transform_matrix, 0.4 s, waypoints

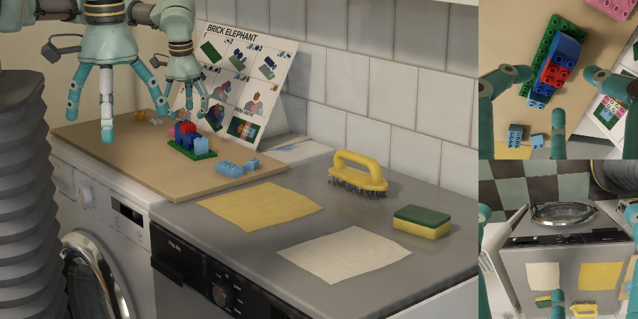R 401 -377 318, 0 0 -100, 0 100 0, 142, tips 0 -82 147, 71 41 147, -71 41 147. L 489 358 115, 4 8 -100, 11 99 8, 61, tips 0 39 147, 34 -20 147, -33 -19 147. Base. Camera 554 -1562 664, 3 94 -34, 100 -4 -3
right matrix: -1.000 0.001 -0.001 0.401 0.001 1.000 0.002 -0.377 0.001 0.002 -1.000 0.318; gripper: 0.142; thumb: 0.000 -0.082 0.147; index: 0.071 0.041 0.147; middle: -0.071 0.041 0.147
left matrix: -0.993 0.113 0.041 0.489 0.116 0.990 0.080 0.358 -0.031 0.085 -0.996 0.115; gripper: 0.061; thumb: 0.000 0.039 0.147; index: 0.034 -0.020 0.147; middle: -0.033 -0.019 0.147
base: 0.000 0.000 0.000

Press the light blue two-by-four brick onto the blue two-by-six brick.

right matrix: -1.000 0.001 -0.001 0.400 0.001 1.000 0.002 -0.377 0.001 0.002 -1.000 0.318
left matrix: -0.755 0.652 0.066 0.504 0.655 0.755 0.035 0.329 -0.028 0.070 -0.997 0.115; thumb: 0.000 0.038 0.147; index: 0.033 -0.019 0.147; middle: -0.034 -0.018 0.147
